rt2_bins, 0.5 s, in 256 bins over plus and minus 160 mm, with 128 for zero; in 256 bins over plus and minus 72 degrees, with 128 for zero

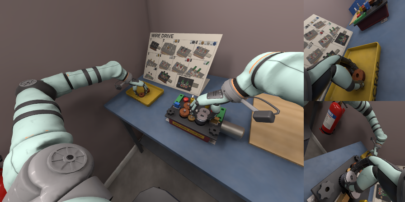R 448 58 103, 0 0 -100, -11 99 0, 29, tips 12 17 104, 20 58 105, 6 59 105. L 519 411 18, 0 0 -100, -71 70 0, 29, tips 13 -18 105, 21 -60 106, 5 -59 105. Base. Camera 191 52 415, 54 47 -70, 55 -83 -13

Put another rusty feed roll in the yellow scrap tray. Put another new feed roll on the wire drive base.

0 128 128 121 128 128 128 210 128 128 128 128 128 128 128 128 128 128 128 128 128 128 128 210 128 128 128 128 128 128 128 128 128 128 128 128
